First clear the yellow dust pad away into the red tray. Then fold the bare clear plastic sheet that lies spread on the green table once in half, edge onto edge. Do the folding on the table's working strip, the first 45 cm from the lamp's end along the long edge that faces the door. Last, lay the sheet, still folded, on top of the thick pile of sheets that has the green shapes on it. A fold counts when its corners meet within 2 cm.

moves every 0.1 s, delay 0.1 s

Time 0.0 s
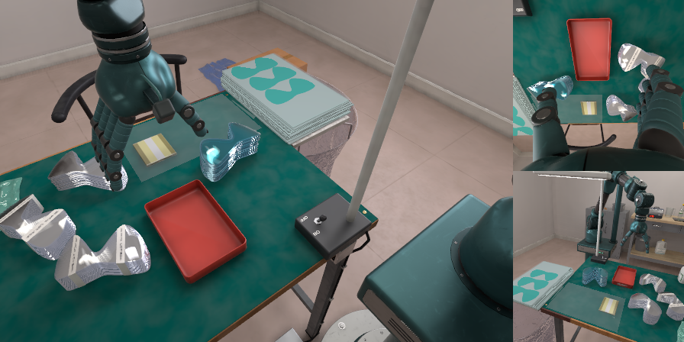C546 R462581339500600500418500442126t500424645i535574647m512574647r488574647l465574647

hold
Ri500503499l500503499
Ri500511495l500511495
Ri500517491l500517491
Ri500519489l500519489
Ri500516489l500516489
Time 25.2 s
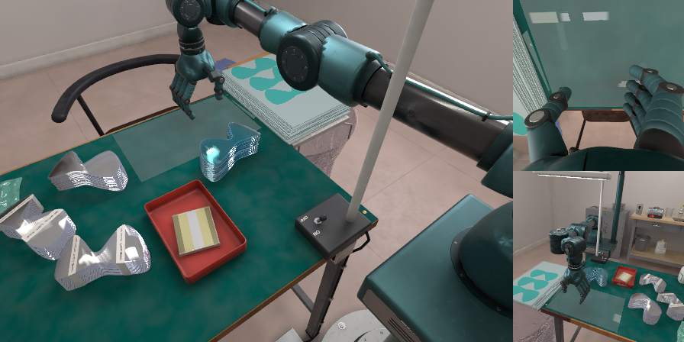C546 R462627435502600500418502442084t500448645i535550647m512549647r488550647l465550647

R483511473499500502500
R485512478
R488512483499500501500
R491511489
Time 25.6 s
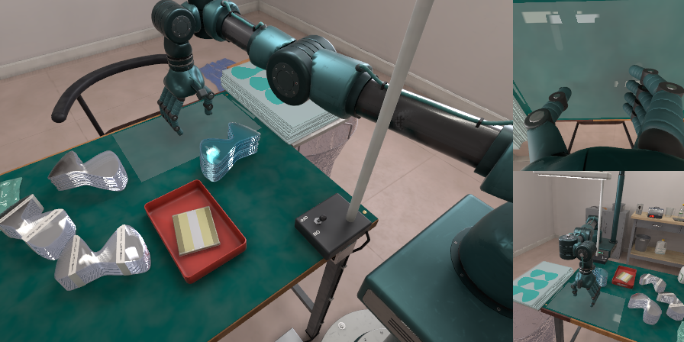C546 R455631424500600500418500442084t500448645i535550647m512549647r488550647l465550647

R494512494
R497511497
R499509499
R500506500
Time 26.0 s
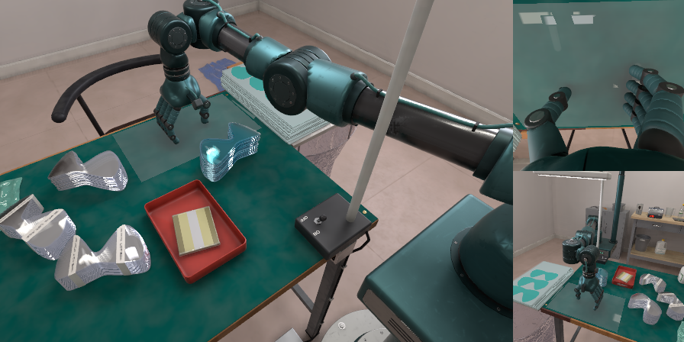C546 R453636422499600499418499443084t500448645i535550647m512549647r488550647l465550647

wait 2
R500502500500500500500t500505500i500496500m500497500r500497500l500497500
R500503501t500508500i500493500m500493500r500493500l500493500
Rt500511500i500490500m500490500r500490500l500490500
Rt500512500i500488500m500488500r500488500l500488500
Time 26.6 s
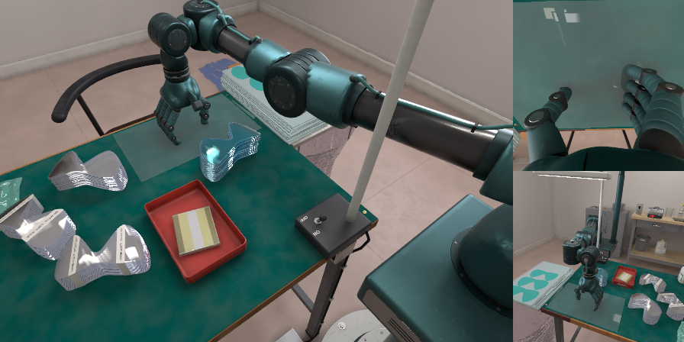C546 R453636422499600500418499443080t500449644i535547646m512547647r488547647l465547647

Ri500488500m500488500r500488500l500488500
Rt500498500i500489500m500488500r500488500l500489500
Rt500510500i500496500m500497500r500497500l500497500
Rt500524497i500492499m500492499r500493499l500492499
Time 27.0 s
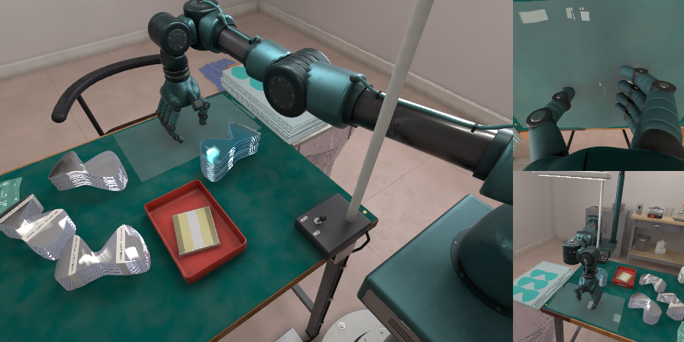C546 R452636422499600499418499443064t500453645i535535647m512535647r488535647l465535647

Rt500535493i500488498m500489498r500489498l500489498
Rt500533492i500488498m500487498r500488498l500488498
Rt500528492i500487498m500487498r500487498l500487498
Rt500514496i500489499m500489499r500489499l500489499
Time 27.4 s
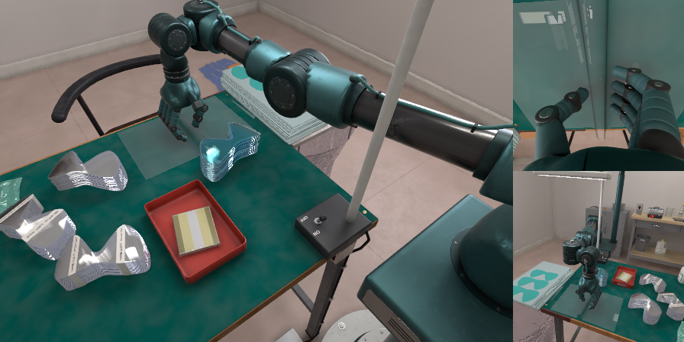C546 R453637422499600499418499443028t500479640i535525645m512525645r488525645l465525645

Rt500504500m500492500r500493500
R501501500t500494503i500501501m500502501r500502501l500502501
Rt500477506i500517503m500518503r500518503l500518503
Rt500464506i500528503m500524503r500528503l500528503
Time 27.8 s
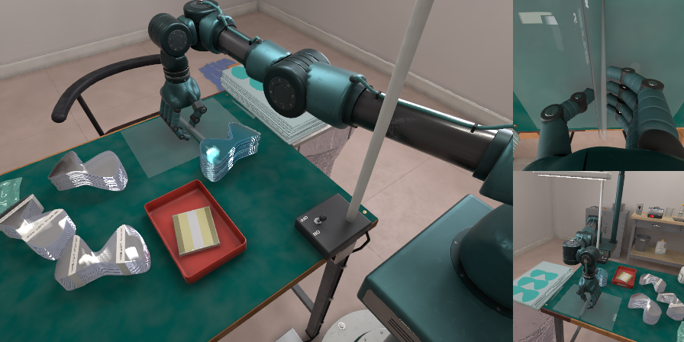C546 R453637422499600499418499443016t500485640i535519645m512519645r488519645l465519645

Rt500466504i500529501m500526502r500526502l500526502
Rt500474501i500527499m500527499r500527499l500526499
Rt500481499i500521498m500523498r500522498l500521498
Rt500486498i500506499m500519497r500518497l500516497
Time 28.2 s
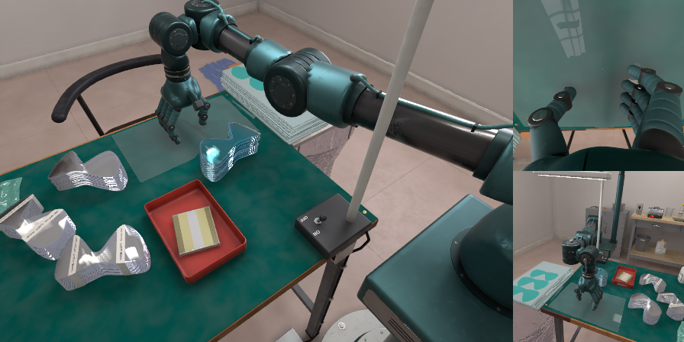C546 R453636422499600499418499443075t500454645i535550647m512547647r488548647l465548647

Rt500487498i500498500m500503499r500502499l500501499
Rt500489499i500495501m500495501r500494501l500494501
Ri500495501m500492501r500492501
Rt500501501i500497501m500497501r500498501l500497501
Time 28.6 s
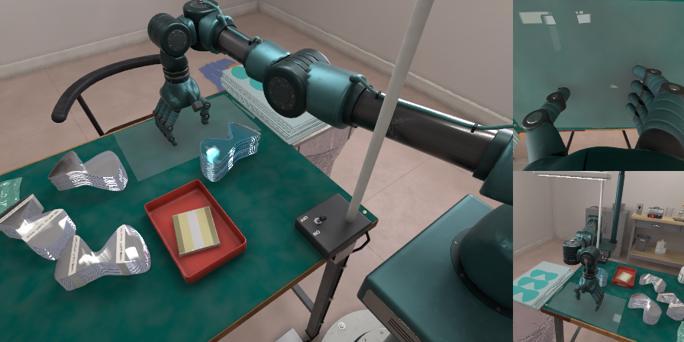C546 R452637422499600499418499443091t500445644i535554646m512554646r488554646l465553646

R500502500t500510501i500497501m500498501r500498501l500497501
Rt500518501i500494501m500497501r500496501l500495501
Rt500525499i500491501m500493501r500493501l500492501
Ri500492500l500493500
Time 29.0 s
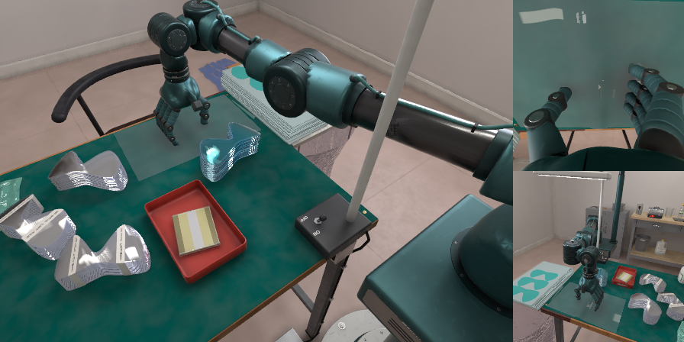C546 R452636422499600500418499443082t500450645i535551647m512551647r488550647l465550647

Rt500515499i500495500m500496500l500496500
Rt500506500r500498500
Rt500505499i500494499m500493499r500493499l500494499
Rt500502499
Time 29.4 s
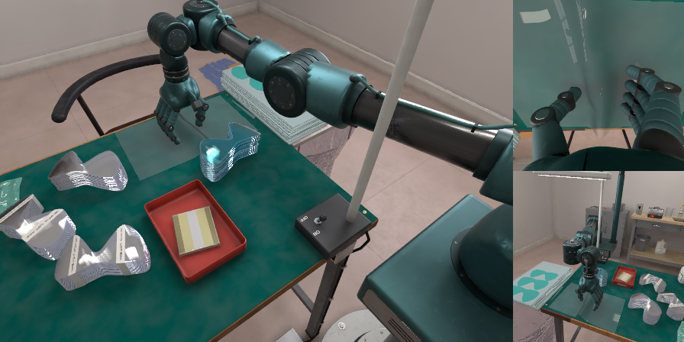C546 R452636422499600500418499443065t500464644i535545647m512547647r488548647l465546647

hold
Rt500501500i500496500m500496500r500495500l500496500
hold
R500502500t500500501i500498500l500498500
R501495500m500498500
R502487500
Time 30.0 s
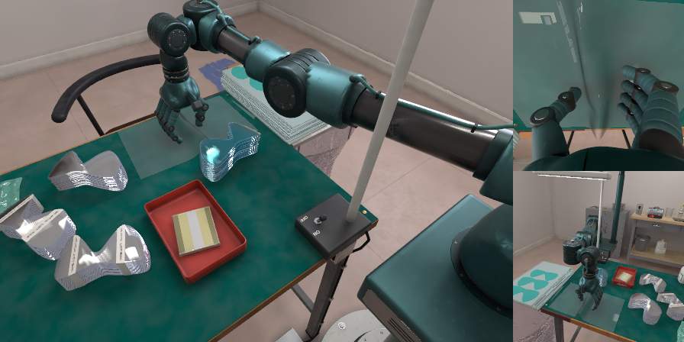C546 R452636422499600499418499443060t500464644i535539646m512541646r488542647l465539646

R503480501m500499500
R504480501t500495500i500501500l500500501
R503486501t500491500i500504500m500503500r500503500l500504500
Rt500488500i500508500m500507500r500507500l500507500
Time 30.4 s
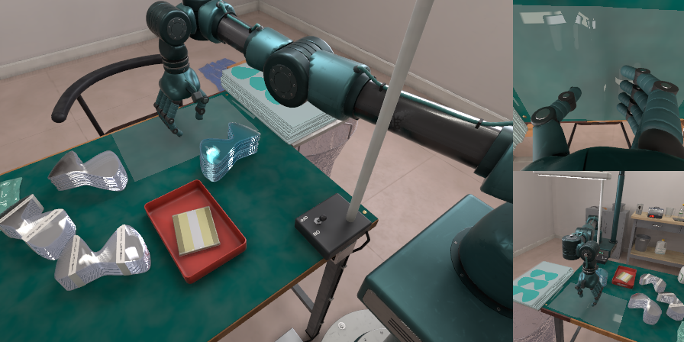C546 R453630422499600499418499443058t500463644i535538646m512540646r488540647l465539646

Rt500487500i500510500m500510500r500510500l500510500
Ri500508500l500508500
hold
hold
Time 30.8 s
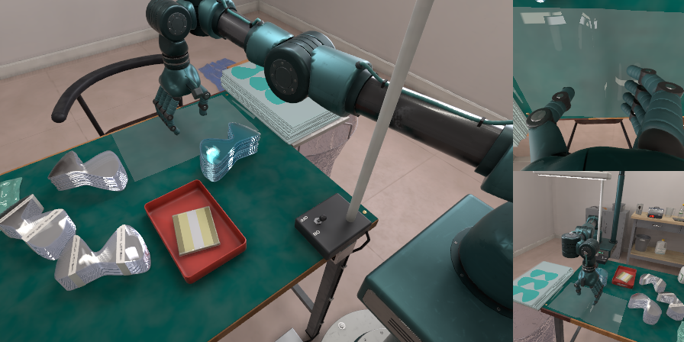C546 R454628422499600499418499443078t500452645i535548646m512548647r488548647l465548647

R500507501500501500500
R500514502
R500517502501502499500
R500516502
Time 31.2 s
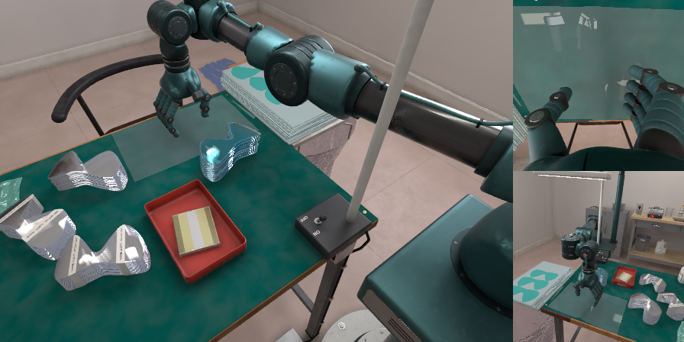C546 R454631423499600499418499443083t500449645i535549646m512550646r488550647l465550646

R500513501
R500509500
hold
R500503500
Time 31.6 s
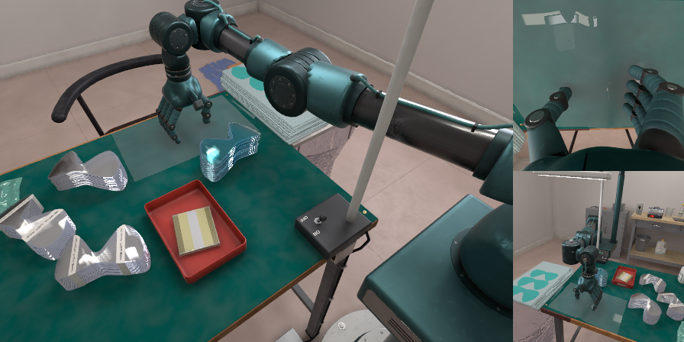C546 R454636423500600500417500444083t500449645i535549646m512549646r488549646l465549646

R502503501500499499500
R503503503
R505503503500498499500i500501501
R506503504500497499500
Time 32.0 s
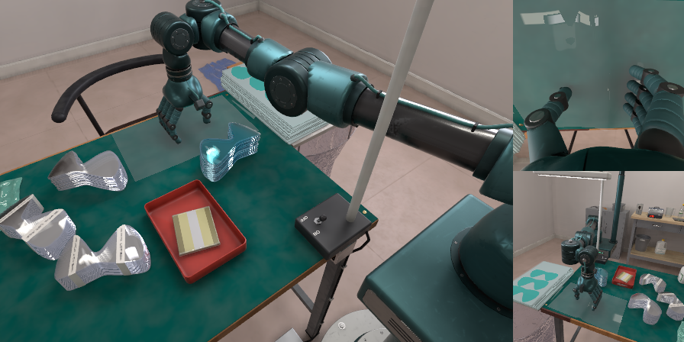C546 R454636423500600500417500444084t500449645i535550646m512551646r488551646l465551646

R506502504t500499500
R506502504501498499500t500498500i500496501
hold
Ri500494500
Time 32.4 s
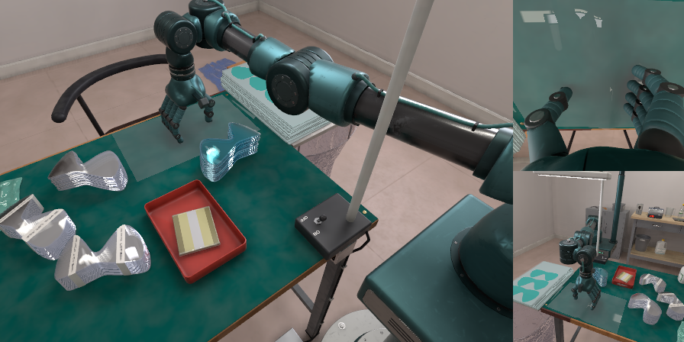C546 R456636425499600500419499441084t500449645i535555647m512551646r488551646l465551646

R501498501i500492500
R501493500i500492500r500498500
R499489499500501500500i500497500r500499500
R498489498500502500500i500501500
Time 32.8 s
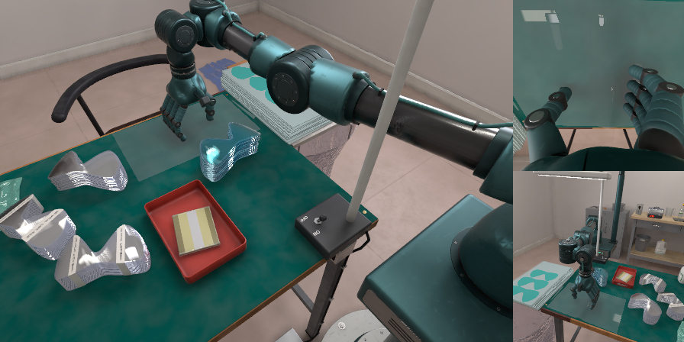C546 R456635425500600500419500441084t500448645i535548647m512550646r488550646l465550646

Ri500502500
R499497499
hold
R500500500
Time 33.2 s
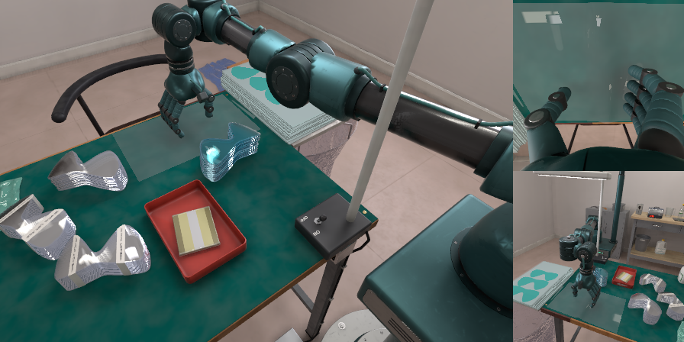C546 R456632425500600500418500442085t500447645i535549647m512550646r488550646l465550646

Rt500501500
hold
R499503499500501500500
R498508499500502500500
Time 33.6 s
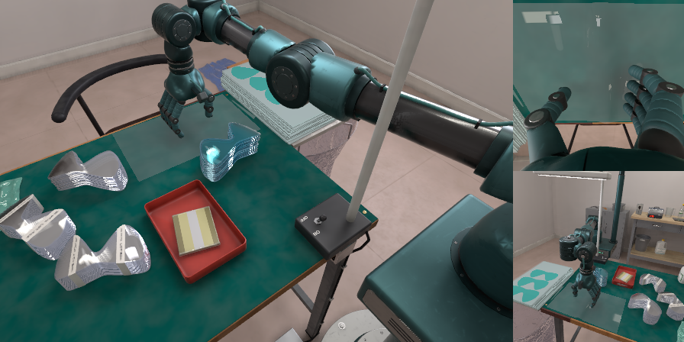C546 R456632425500600500418500442084t500448645i535549647m512550646r488550646l465550646

R498512499
R499511499
R500507499
R500503500
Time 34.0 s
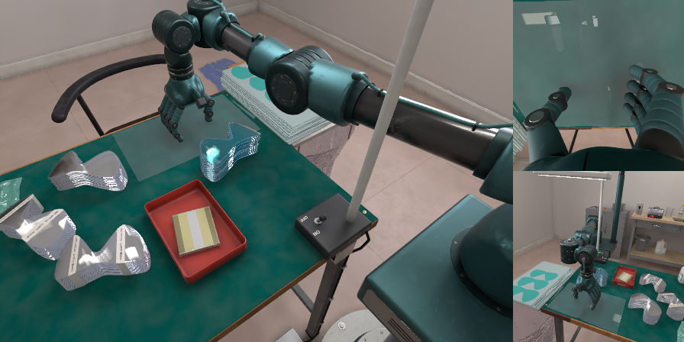C546 R455636424500600500417500444084t500448645i535549647m512550646r488550646l465550646

R501503501i500501500
R503503502501499499500
R505503504
R507503505500499499500
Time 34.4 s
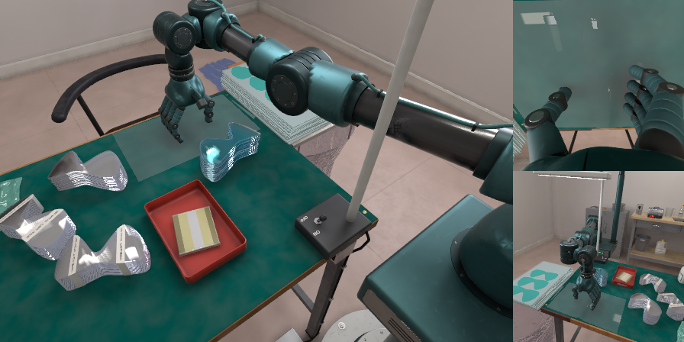C546 R455636424500600500418500443085t500448645i535550646m512551646r488550646l465551646

R507503505500498499500i500498501
R507502505m500497501
R505503503501498499500t500499500i500497501m500497501l500497501
R503503502m500497501r500498501
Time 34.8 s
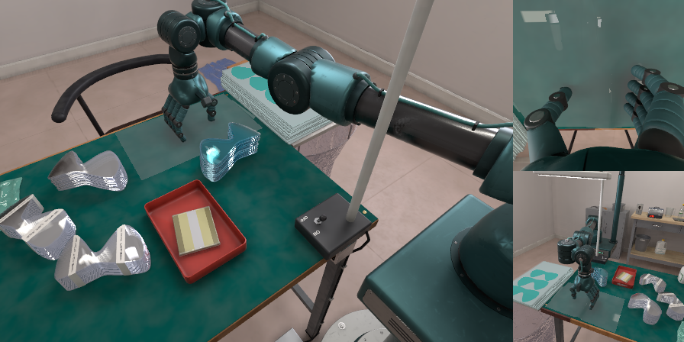C546 R458636426500600500419500442085t500449645i535553646m512552646r488551646l465551646

R502501501i500494501m500495501
R502497501i500494500m500495500r500499500
R499494499i500494500l500498500
R494491495500501500500i500498500m500499500l500500499
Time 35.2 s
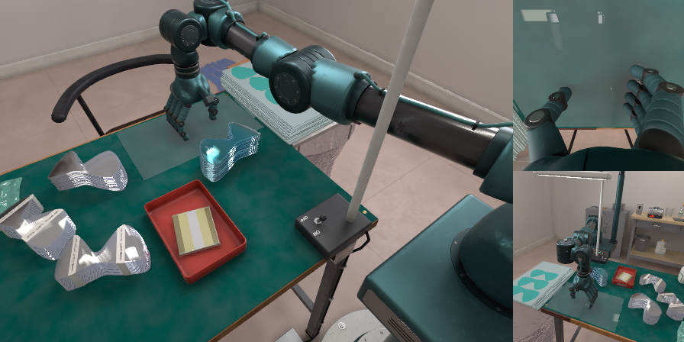C546 R458636427500600500419500441083t500448645i535550647m512549647r488550647l465550647

R492492493i500501500m500501500r500501500
R491493493500502500500i500502500m500502500l500501500
R493496495
R496498498
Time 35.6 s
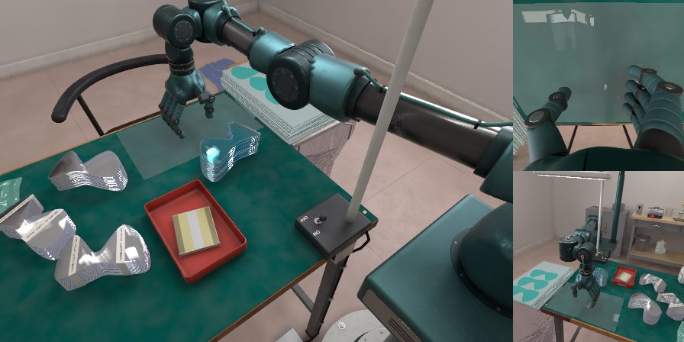C546 R455633424500600500418500442084t500448645i535548647m512549647r488550647l465549646

Ri500501500
hold
hold
R497505497
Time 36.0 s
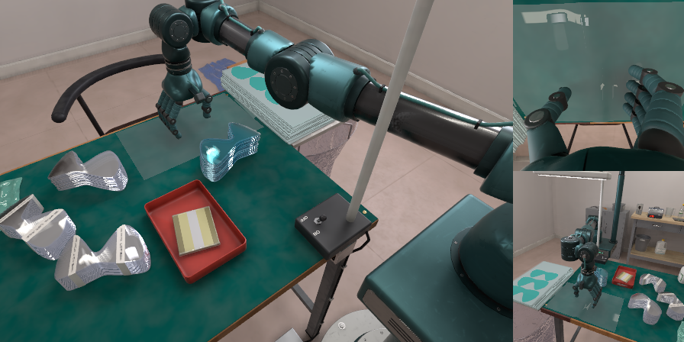C546 R454632424500600500418500443084t500448645i535549647m512549647r488550647l465550647

R495510495
R495512496
R498510498
R499506499
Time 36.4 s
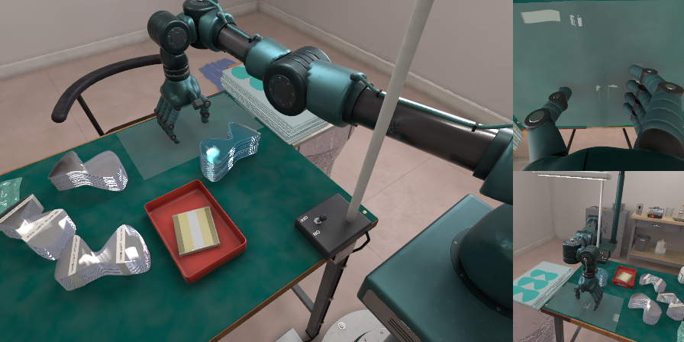C546 R453636422500600500418500443084t500448645i535550647m512549647r488550647l465550647

hold
Ri500501500
Rm500501500l500501500
Rt500502500i500499500m500499500r500499500l500499500
Rt500505500i500495500m500495500r500495500l500495500
Rt500509500i500492500m500492500r500492500l500492500
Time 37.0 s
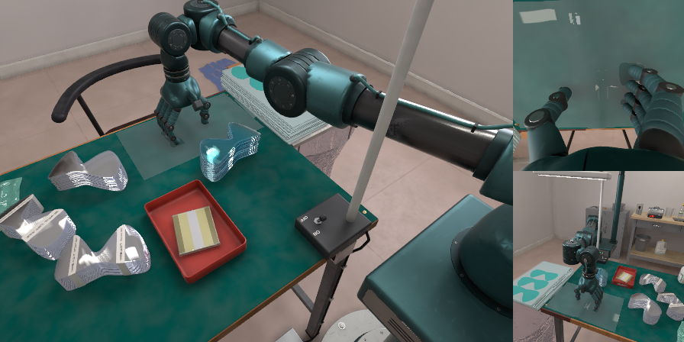C546 R453636422499600500418499443083t500448645i535549647m512549647r488549647l465549647

Rt500512500i500489500m500489500r500489500l500489500
R501503500i500488500m500488500r500488500l500488500
Rt500509500i500488500m500488500r500488500l500488500
Rt500508500i500489500m500490500r500490500l500495500
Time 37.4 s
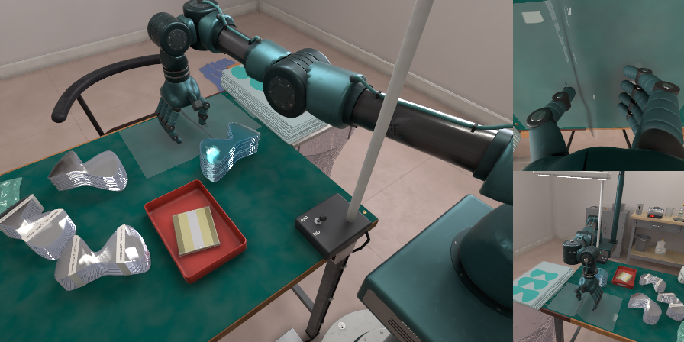C546 R453636422499600500418499443066t500455645i535541647m512539647r488539647l465538647

Rt500509500i500495500m500495500r500495500l500495500
Rt500510500i500495500m500495500r500496500l500496500
Rt500506499i500497499m500497499
Rt500517497i500492499m500492499r500492499l500493499
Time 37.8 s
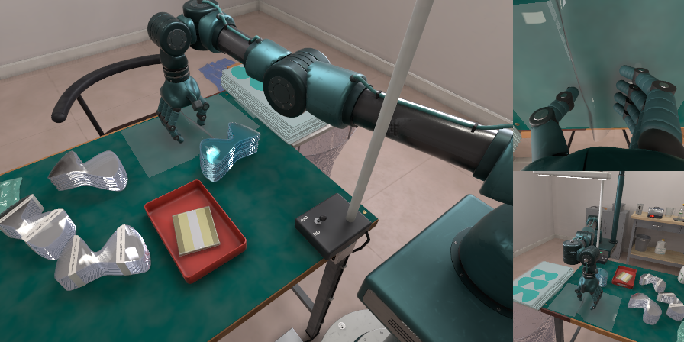C546 R453636422500600500418500443055t500460645i535537647m512534647r488533647l465533647

Rt500528493i500487498m500488498r500487498l500488498
Rt500529491i500487498m500487498r500485497l500486497
Rt500520494i500489498m500489498r500485497l500488498
Rt500507499i500493500m500492500r500488499l500492500
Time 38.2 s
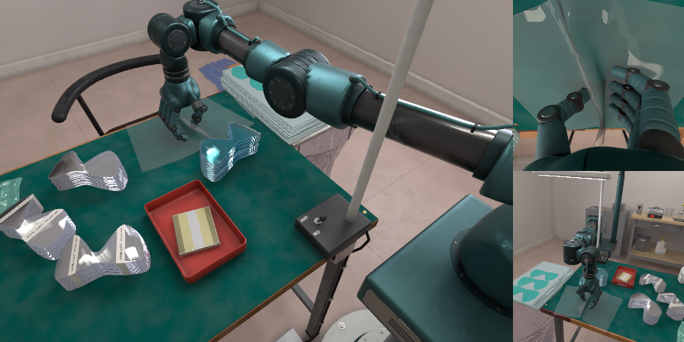C546 R453637422499600500418499443022t500483639i535523645m512521645r488524645l465521645

Rt500498503m500496501
Rt500494504i500498501r500494501
R501502501500501499500t500494504l500499501
Rt500494503i500499501m500499501l500499501
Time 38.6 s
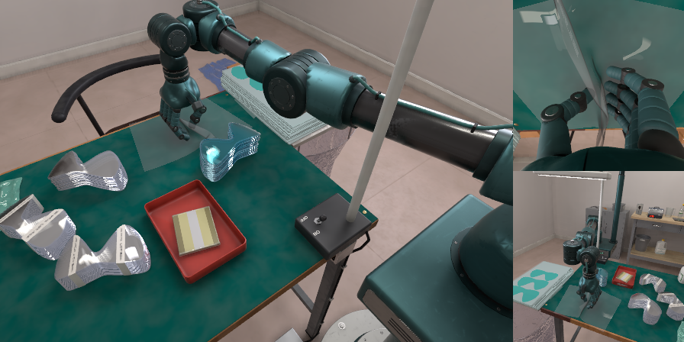C546 R452637422499600500418499443015t500484641i535519645m512516645r488519646l465516645

Rt500495502
Rr500495500
Rt500497501
Rr500496500
Rt500498501
Rt500501500i500499500m500499500r500495500l500499500
R502503501t500505499i500497500m500498500r500493499l500497500
R503503502t500508497i500496499m500497499r500492498l500496499
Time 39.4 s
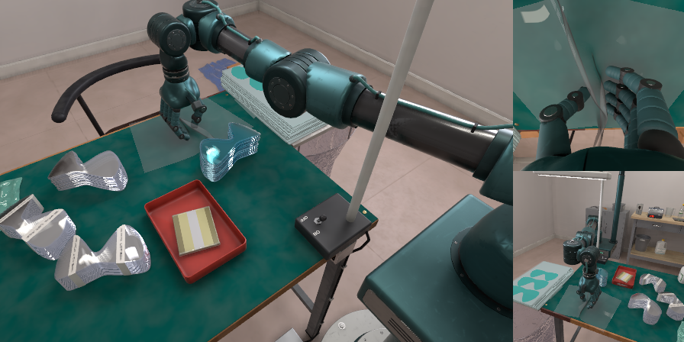C546 R452636422499600500418499443020t500478644i535518646m512515646r488518647l465515646

Rt500508497m500497499r500492498l500496499
R503503502t500507498i500497500m500497499r500492499
Ri500498500r500493499l500497500
Rm500498500
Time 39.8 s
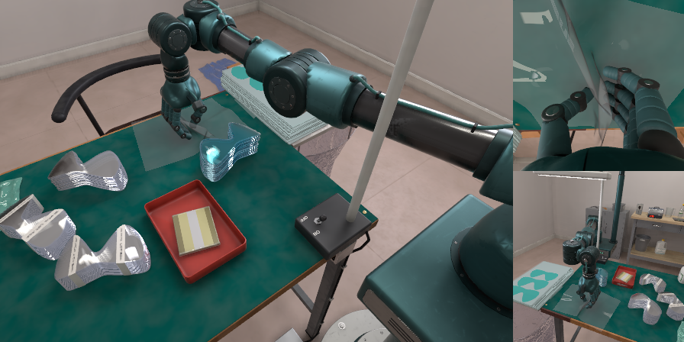C546 R453636422499600500418500443011t500485642i535514645m512512645r488515646l465512646

R502503501t500503500i500498500m500497500r500493499l500497500
hold
R502503501t500503500i500498500r500493499
Rt500503499m500497499l500497499
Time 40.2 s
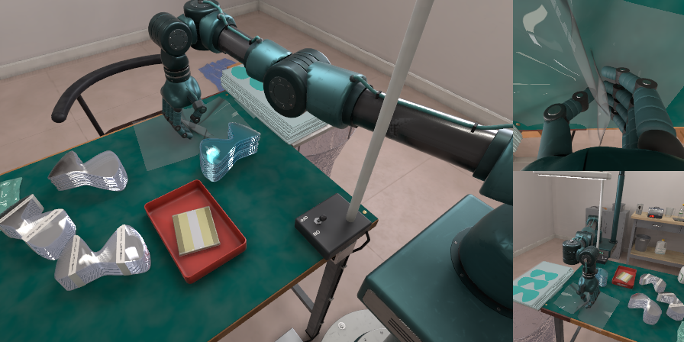C546 R453636423499600500418500443006t500487641i535512645m512510646r488513646l465510646

Ri500498499r500493498
Rt500503499i500498500r500493498l500497499
hold
hold
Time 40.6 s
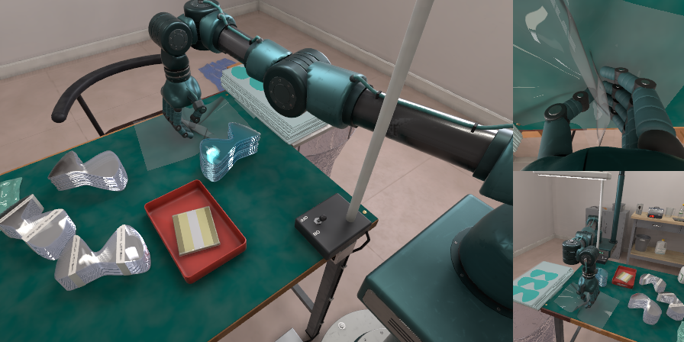C546 R453636423499600500418500443004t500488642i535510645m512509645r488512646l465509646

Rt500503499m500497500r500494499
hold
Rr500494499l500498500
Rt500504499i500499500
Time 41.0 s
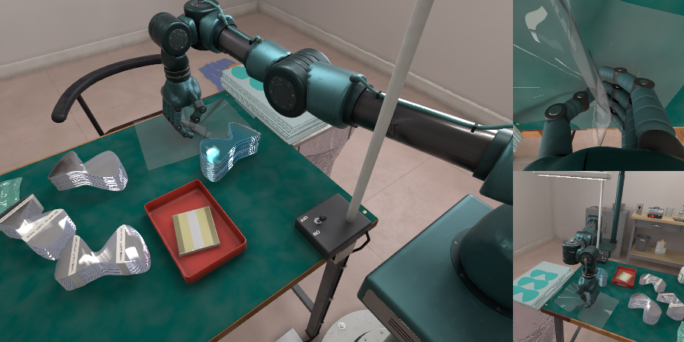C546 R453636423500600500418500443003t500488641i535509645m512509646r488511646l465508645

Rr500494499l500498500
Rm500497499l500497499
Ri500499500r500493498
hold
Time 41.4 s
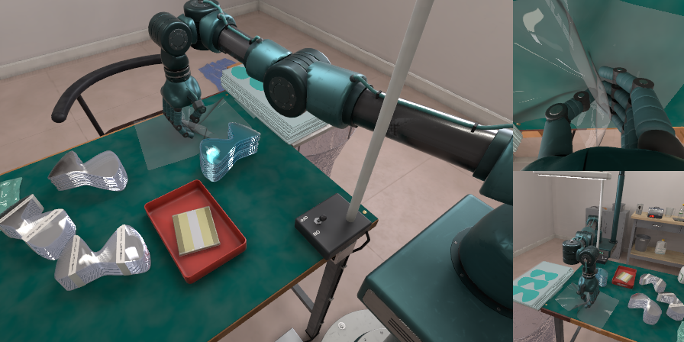C546 R453636423499600500418500443002t500489641i535509645m512508646r488510647l465507646

Rt500503499i500499500m500497499
hold
hold
hold
R502494501t500503499
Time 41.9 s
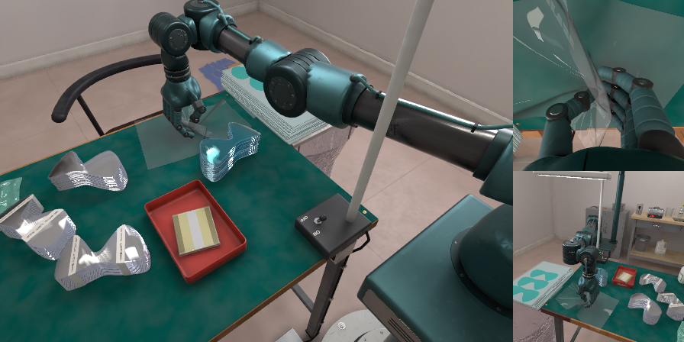C546 R453636423500600500418500443000t500490641i535508645m512507646r488509646l465507645

R502484501
R502475501i500499500r500495499l500498500
R502472501t500504499m500497499
R503467502
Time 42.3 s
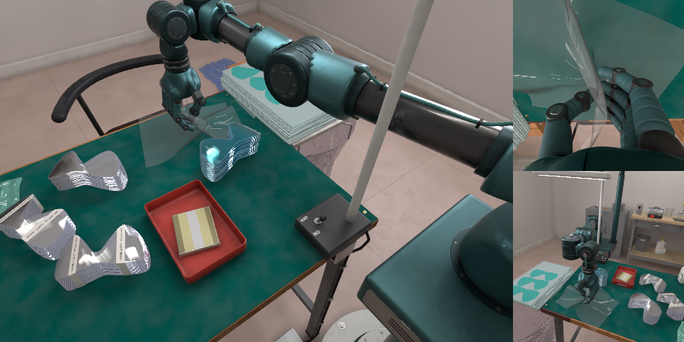C546 R454629423500600500418500443000t500490641i535508645m512507646r488507646l465505645

R504462503499500501500
R505459504t500503499
R506458505499500501500t500502500
R509459507m500498500
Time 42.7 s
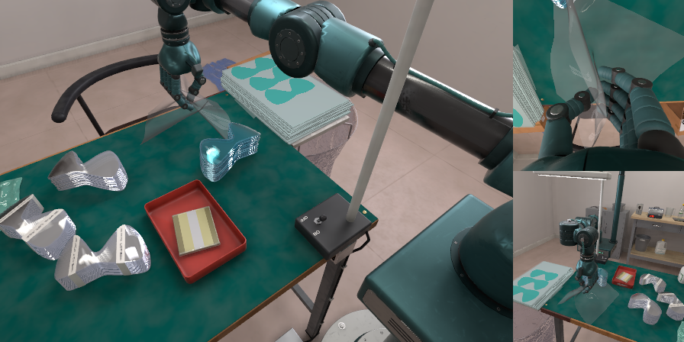C546 R456613424499600499418499443000t500490642i535507645m512507646r488507647l465504645

R512461511t500501500
R514463514501500500500r500497499
R515466515501500499500t500500501l500501500
R514472513501500499500t500499501i500501501l500501501
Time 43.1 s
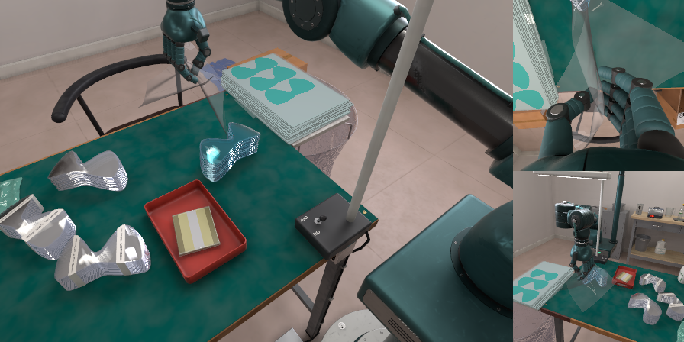C546 R461597429499600499418499443000t500490642i535507646m512507647r488506647l465504645

R510479509t500499501
R505489505t500499501m500499500r500499500l500501501
Rr500499500
hold
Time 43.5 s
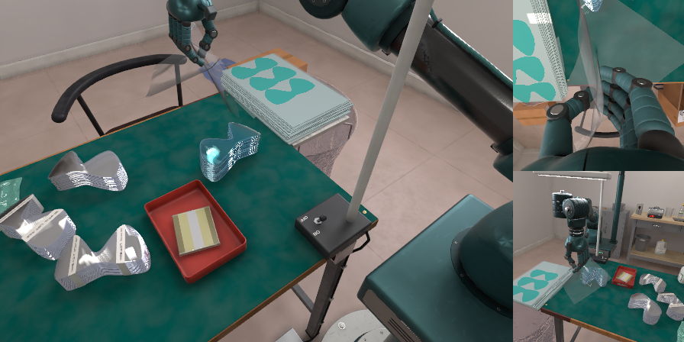C546 R465590432500600500418499443000t500488644i535508646m512507647r488505647l465505646

Rt500499500
hold
hold
hold
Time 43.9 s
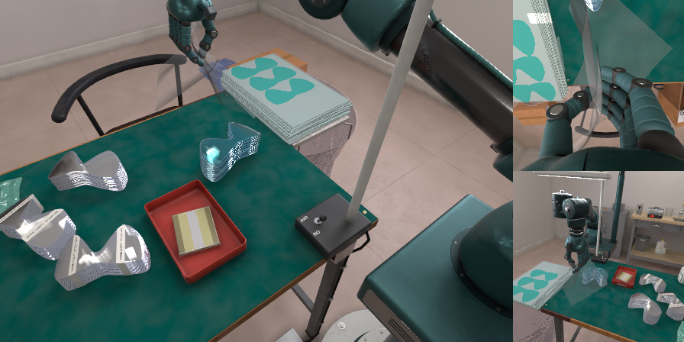C546 R464590432500600500418500443001t500487644i535508646m512506647r488505647l465505646

hold
hold
hold
hold
